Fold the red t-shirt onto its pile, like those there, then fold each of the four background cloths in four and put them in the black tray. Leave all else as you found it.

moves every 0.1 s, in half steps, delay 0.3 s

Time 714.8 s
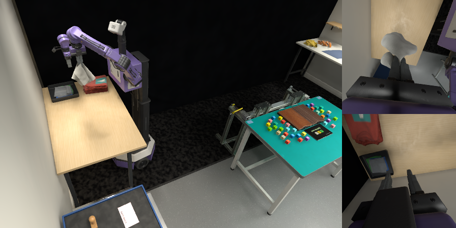C541 R306759676500600500547500412044e310732753 L362706596501600501588499547006e436694591

hold
hold
hold
hold
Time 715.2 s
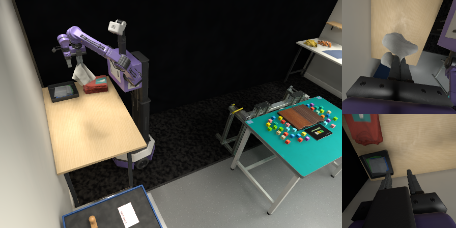C541 R306759676500600500547500412044e310732753 L362706596501600501588499547006e436694591

hold
hold
hold
hold
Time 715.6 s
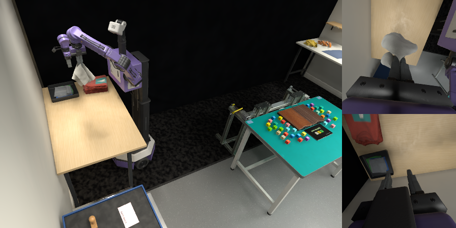C541 R306759676500600500547500412044e310732753 L362706596501600501588499547006e436694591

R498508498500498500500
R494512496498492502500
R487520489496482506500
R477526483494470510500
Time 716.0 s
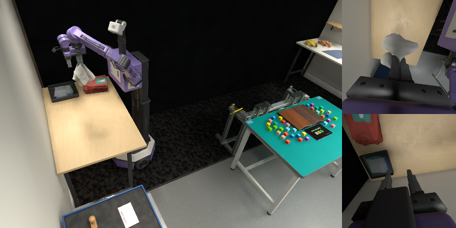C541 R306759676500600500547500412044e310732752 L362706596501600501588499547006e436694591

R469534474493458514500
R462542468491446520500
R456550460489434523500
R452556452489424527500e498514506
